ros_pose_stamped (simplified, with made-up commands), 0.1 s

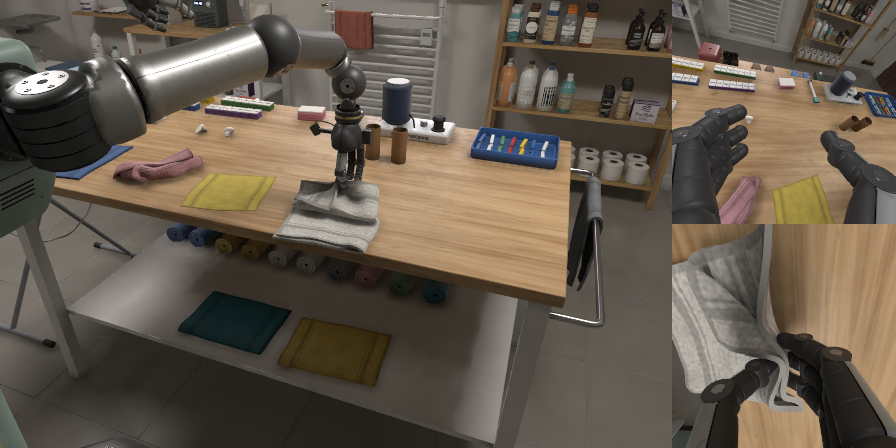R 656 -417 913, -7 -1 -100, 100 1 -7, 3, tips 0 -15 145, 23 2 146, 0 7 148, -23 2 146. L 738 77 1246, 81 -20 -55, -10 -97 20, 76, tips 0 48 145, 23 -46 147, 0 -46 147, -23 -46 147. Camera -398 -818 1466, 80 32 -51, 37 -93 -1
right_pose: {position: {x: 0.6559, y: -0.4172, z: 0.9132}, orientation: {x: -0.703, y: -0.710, z: 0.026, w: 0.022}}
right_gripper: {position: 0.0034}
right_thumb: {thumb_x: 0.0000, thumb_y: -0.0145, thumb_z: 0.1454}
right_index: {index_x: 0.0230, index_y: 0.0018, index_z: 0.1460}
right_middle: {middle_x: 0.0000, middle_y: 0.0066, middle_z: 0.1478}
right_ring: {ring_x: -0.0230, ring_y: 0.0017, ring_z: 0.1457}
left_pose: {position: {x: 0.7375, y: 0.0771, z: 1.2456}, orientation: {x: 0.880, y: 0.002, z: 0.462, w: 0.112}}
left_gripper: {position: 0.0757}
left_thumb: {thumb_x: 0.0000, thumb_y: 0.0478, thumb_z: 0.1451}
left_index: {index_x: 0.0230, index_y: -0.0457, index_z: 0.1466}
left_middle: {middle_x: 0.0000, middle_y: -0.0456, middle_z: 0.1468}
left_ring: {ring_x: -0.0230, ring_y: -0.0457, ring_z: 0.1468}

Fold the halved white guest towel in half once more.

right_pose: {position: {x: 0.6677, y: -0.4173, z: 0.9125}, orientation: {x: -0.703, y: -0.711, z: 0.016, w: 0.015}}
right_gripper: {position: 0.0000}
right_thumb: {thumb_x: 0.0000, thumb_y: -0.0038, thumb_z: 0.1411}
right_index: {index_x: 0.0230, index_y: -0.0017, index_z: 0.1449}
right_middle: {middle_x: 0.0000, middle_y: -0.0005, middle_z: 0.1452}
right_ring: {ring_x: -0.0230, ring_y: -0.0002, ring_z: 0.1446}
left_pose: {position: {x: 0.7373, y: 0.0770, z: 1.2457}, orientation: {x: 0.880, y: 0.002, z: 0.462, w: 0.112}}
left_gripper: {position: 0.0755}
left_thumb: {thumb_x: 0.0000, thumb_y: 0.0475, thumb_z: 0.1451}
left_index: {index_x: 0.0230, index_y: -0.0452, index_z: 0.1466}
left_middle: {middle_x: 0.0000, middle_y: -0.0454, middle_z: 0.1468}
left_ring: {ring_x: -0.0230, ring_y: -0.0454, ring_z: 0.1468}
